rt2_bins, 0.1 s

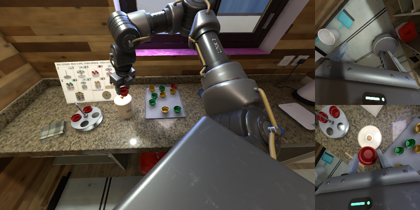R 553 -221 252, 33 6 -94, 18 -98 0, 53. L 338 459 241, 0 0 -100, 0 -100 0, 110. Base. Head -43 47. Camera 108 -54 601, 50 -47 -73, -68 -73 0

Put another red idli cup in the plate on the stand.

0 139 142 128 129 127 132 156 128 128 128 128 128 128 0 128 128 128 128 128
